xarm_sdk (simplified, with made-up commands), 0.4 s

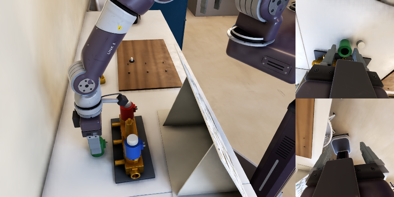R 453 -145 217, 0 0 -100, 0 -100 0, 94. L 201 651 49, 0 -1 -100, 87 -49 1, 56. Base. Camera -235 828 571, 59 -51 -63, -64 -77 2
right.set_servo_cartesian([453.0, -145.1, 216.8, 179.9, 0.1, 0.0])
right.set_gripper_position(850)
left.set_servo_cartesian([200.9, 650.9, 49.0, 179.5, 0.4, 60.5])
left.set_gripper_position(503)
base.move(0.0, 0.0, 0.0)

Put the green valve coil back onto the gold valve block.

right.set_servo_cartesian([453.0, -145.4, 216.7, 180.0, 0.1, 0.0])
left.set_servo_cartesian([200.7, 650.6, 41.1, 179.6, 0.1, 60.5])
